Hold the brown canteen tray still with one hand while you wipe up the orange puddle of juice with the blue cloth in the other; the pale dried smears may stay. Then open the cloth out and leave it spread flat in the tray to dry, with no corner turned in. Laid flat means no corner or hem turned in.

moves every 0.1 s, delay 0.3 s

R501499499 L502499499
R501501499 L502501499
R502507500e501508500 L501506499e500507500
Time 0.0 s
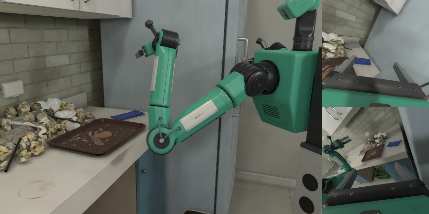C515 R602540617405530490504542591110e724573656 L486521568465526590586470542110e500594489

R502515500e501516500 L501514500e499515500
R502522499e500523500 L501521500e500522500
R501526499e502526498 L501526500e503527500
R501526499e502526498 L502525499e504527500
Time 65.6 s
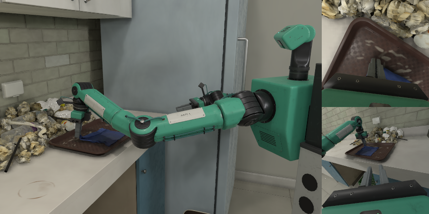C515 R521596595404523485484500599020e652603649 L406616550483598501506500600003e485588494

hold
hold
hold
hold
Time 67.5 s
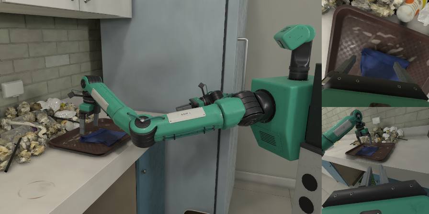C515 R521596595404523485484500599020e652603649 L420609558489599503529500596110e485587493

L502499500500501500500
L502499500
L502499499500500500500
hold
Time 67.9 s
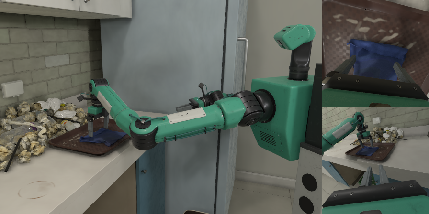C515 R521596595404523485484500599020e652603649 L427614562494600503539500592110e486588491

L501499499
L502501500500500499500
L503503501
L504504501499499499500
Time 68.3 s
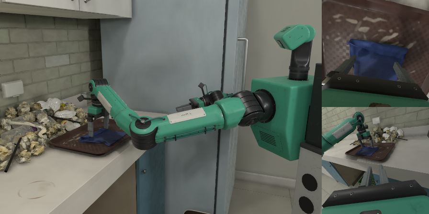C515 R521596595404523485484500599020e652603649 L427614562493600503539500592110e486588491

L504504500499499499500
L504504501500499499500
L503504500500499499500
L503504500499499498500
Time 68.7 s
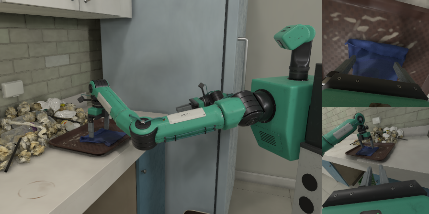C515 R521596595404523485484500599020e652603649 L428616562495600502539500592110e486589491

L503504499499500498500
L504505500499500498500
L504505499499500498500
L503504499499500497500
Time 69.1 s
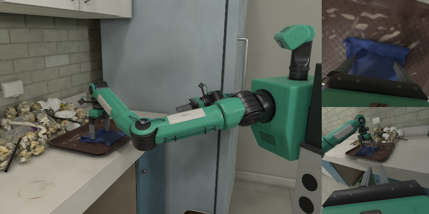C515 R521596595404523485484500599020e652603649 L429618563497600501537500593110e486590492

L503504499499500497500
L501498500500500501500
L501498499
L501499499
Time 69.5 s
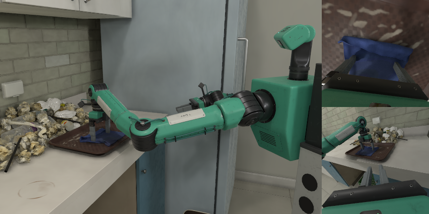C515 R521596595404523485484500599020e652603649 L430620563501600500538500593110e486591494

hold
hold
hold
L496498502500500497500e498501513
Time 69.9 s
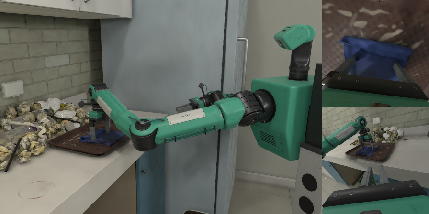C515 R521596595404523485484500599020e652603649 L430620563500600500538500593110e486590493

L490497504499500495500e496498523
L486498506e496499526
L486498506e497501524
L487497505
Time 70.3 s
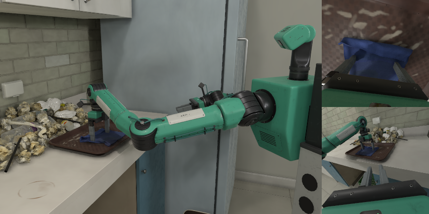C515 R521596595404523485484500599020e652603649 L427620564504600499538499593110e485590497

L487496505
L486495505
L486494506
L487494505
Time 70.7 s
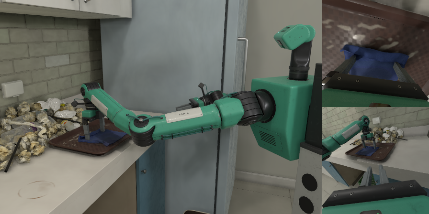C515 R521596595404523485484500599020e652603649 L422619566505600499538499593110e484590503

L487495505
L487496505
L486494506500500502500
L485484506502500506500
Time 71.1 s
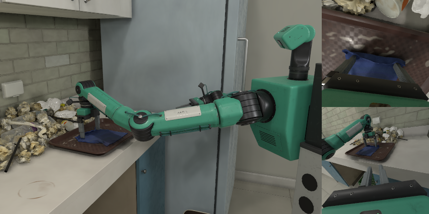C515 R521596595404523485484500599020e652603649 L416618568505600499538499593110e484588512

L485475506504500510500
L491479503503500508500
hold
L501498500
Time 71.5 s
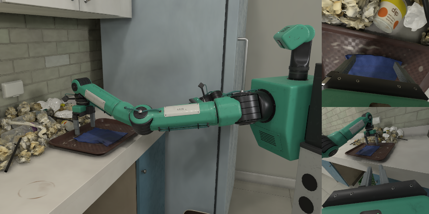C515 R521596595404523485484500599020e652603649 L409614571500600501538500593110e483584520

hold
L503500498
L508508488500501500500
L511516479500502500500
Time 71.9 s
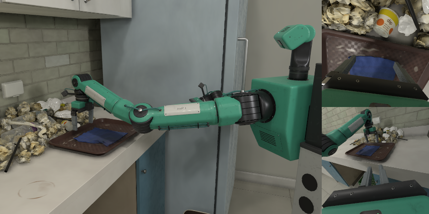C515 R521596595404523485484500599020e652603649 L407610572495600502538500593110e483583519

L508520480
L504517490500501499500
L502510498
L502503501500500499500
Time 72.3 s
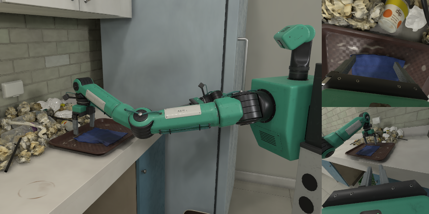C515 R521596595404523485484500599020e652603649 L410615567495600502539500592110e483586512

hold
hold
hold
hold
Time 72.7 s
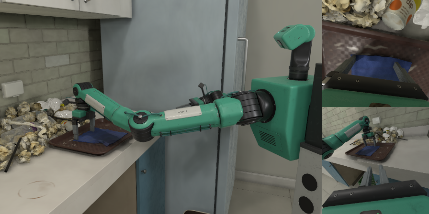C515 R521596595404523485484500599020e652603649 L410619566496600502540500592110e484588509

L502498499
hold
hold
L502498499
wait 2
L502499500
L502501500
L502502500
L501503499
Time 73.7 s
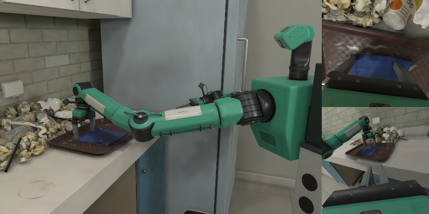C515 R521596595404523485484500599020e652603649 L410619565496600502540499592110e484588509

L501503499
L501503499
hold
L501503500
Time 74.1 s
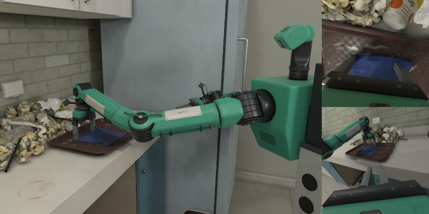C515 R521596595404523485484500599020e652603649 L410620565496600502540500592110e484588509

hold
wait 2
L501495499
L501487499
L501480500
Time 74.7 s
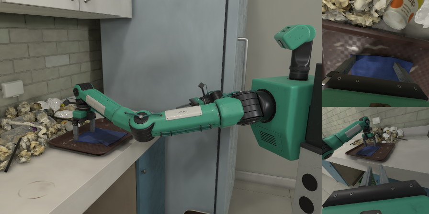C515 R521596595404523485484500599020e652603649 L410620565496600501540500592110e484588509

L503478499501499500500
L506485496501492500500
L508493491501485500500
L509498489501482499500
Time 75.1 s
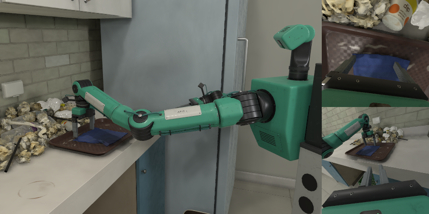C515 R521596595404523485484500599020e652603649 L410615565496600502540500592110e483586510

L510498489500482499500
L511498490500482499500
L510498490500482499500
L510498489500482499500
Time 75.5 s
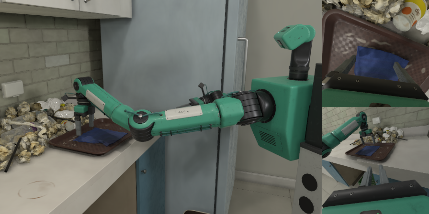C515 R521596595404523485484500599020e652603649 L412613562496600502520498598110e484586505

L510498490500482499500
L510498489500481499500
L510498490501481499500
L510497489501482499500
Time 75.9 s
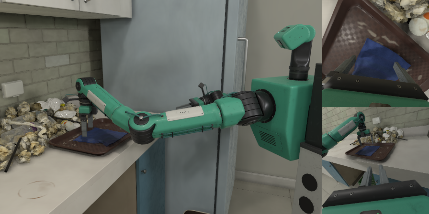C515 R521596595404523485484500599020e652603649 L416612558497600501494499600110e484586499

L510497490500482499500
L510497490500482499500
L511498490500482499500e502498489
L510498489501482499500e503498487
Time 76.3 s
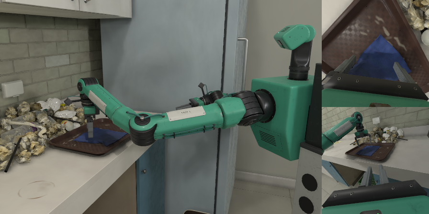C515 R521596595404523485484500599020e652603649 L419612554497600501467498595110e485585493

L510498489501482499500
L510498489500482499500
L511498490500481499500
L511498490500482499500
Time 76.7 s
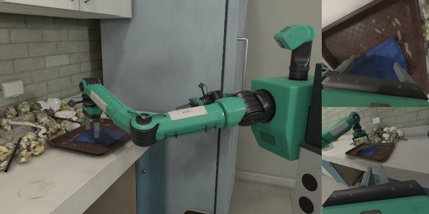C515 R521596595404523485484500599020e652603649 L423612550498600501444498583110e486583486

L510498489500482499500
L510498489501482499500
L510499490501482499500
L510503490500483499500
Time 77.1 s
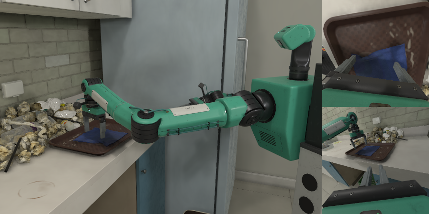C515 R521596595404523485484500599020e652603649 L427611546499600500422499562110e489575477

L509508491500486499500
L505507494500492499500
L503502497
hold
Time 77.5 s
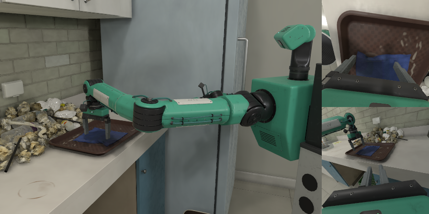C515 R521596595404523485484500599020e652603649 L430613542500600500409500542110e491563471

hold
L503501498500500501497
L503505497
L503507497500500501497
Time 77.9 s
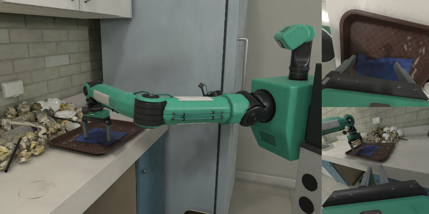C515 R521596595404523485484500599020e652603649 L431614541501600500408501540110e492562471

L502507498
L502504499500500500497
hold
L502499499500500500497
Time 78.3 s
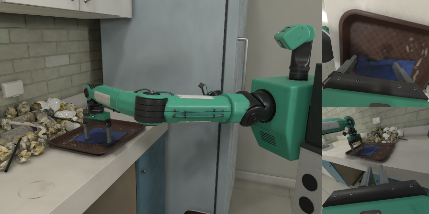C515 R521596595404523485484500599020e652603649 L431617541500600500408500539104e492560470

hold
L501498499500500500497
hold
L501499499500500500497
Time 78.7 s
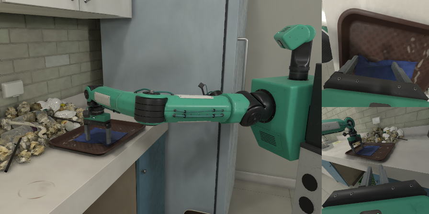C515 R521596595404523485484500599020e652603649 L431618541500600500408500539098e492559470

L502499499
L502498499500500501497
hold
L502499499500500500497
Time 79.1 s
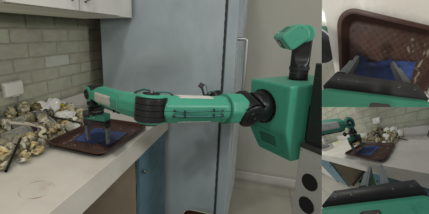C515 R521596595404523485484500599020e652603649 L431617541500600500408500539092e492560470

L502501500
L501504500500500500497
L501505499
L502505499500500500497
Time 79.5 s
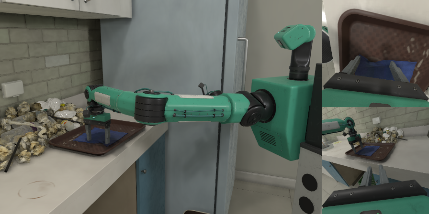C515 R521596595404523485484500599020e652603649 L431618541500600500408500539086e492559470

L502504499
L502504500501500500497
L502498499500500500500
L501498499500500500497
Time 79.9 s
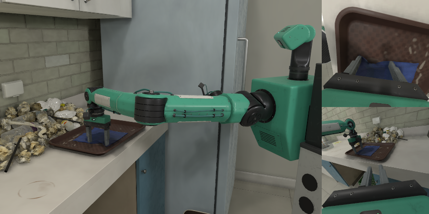C515 R521596595404523485484500599020e652603649 L431620541500600500408500539080e492560470

hold
L501499500500500501497
hold
L502499500500500500497
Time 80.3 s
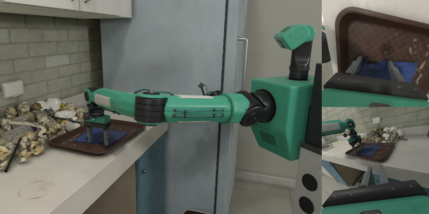C515 R521596595404523485484500599020e652603649 L431620541500600500408500539074e492560470

L502499499500500500517
L503499498501501500500
L504499496
L505499496
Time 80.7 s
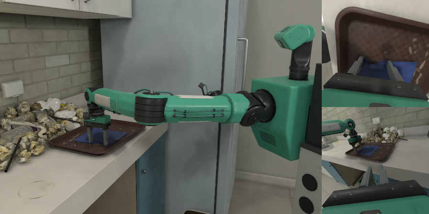C515 R521596595404523485484500599020e652603649 L431620541500600500408500539074e492560470

L504500497
hold
hold
L501500499
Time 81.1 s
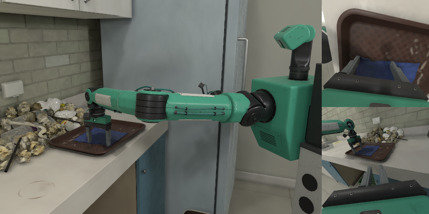C515 R521596595404523485484500599020e652603649 L432620540500600501408500540088e493557469

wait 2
L501492499
L501483498499500500500
L501477498499499501500
L501478499
L501485500
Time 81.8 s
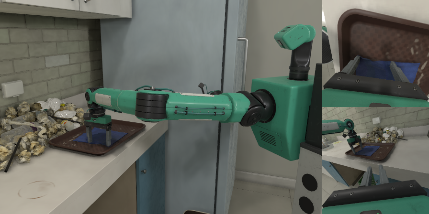C515 R521596595404523485484500599020e652603649 L432619540500600501408500540088e493557469

hold
hold
L502499499
L501499500
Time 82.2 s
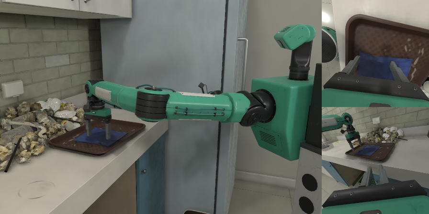C515 R521596595404523485484500599020e652603649 L432611539500600500408500539088e493556469

L491499506
L481502511
L476507513e483581539
L479509512e488566542
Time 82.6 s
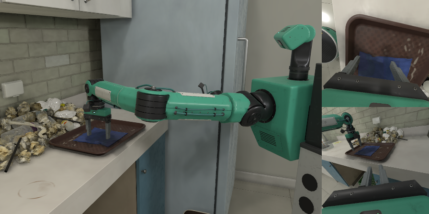C515 R521596595404523485484500599020e652603649 L432611540499600500408500539088e492560470

L488508509
L497509503
L501510499
L502511499
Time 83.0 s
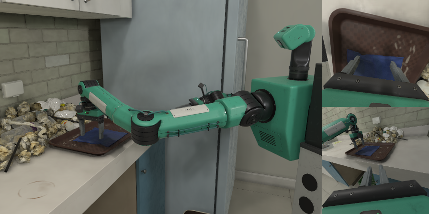C515 R521596595404523485484500599020e652603649 L422614545501600500408500539088e487584483

L501507500
hold
hold
hold
